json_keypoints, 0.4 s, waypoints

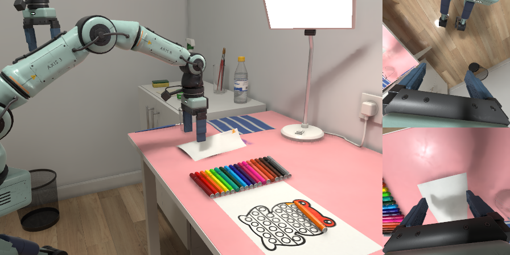R 375 -518 61, 0 -1 -100, 71 71 0, 93. L 296 -27 334, 0 0 -100, 0 100 0, 94. Camera -572 -891 425, 88 36 -32, 37 -93 -3
{"right": {"points": [375.3, -517.5, 180.8, 335.1, -558.2, 61.1, 415.4, -478.0, 60.6]}, "left": {"points": [296.0, -27.1, 453.9, 296.0, 29.8, 333.9, 296.1, -84.2, 333.9]}}

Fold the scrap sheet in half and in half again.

{"right": {"points": [371.6, -521.1, 133.5, 334.2, -564.3, 13.7, 409.1, -479.1, 13.3]}, "left": {"points": [296.1, -27.3, 453.8, 296.1, 29.6, 333.8, 296.2, -84.4, 333.8]}}
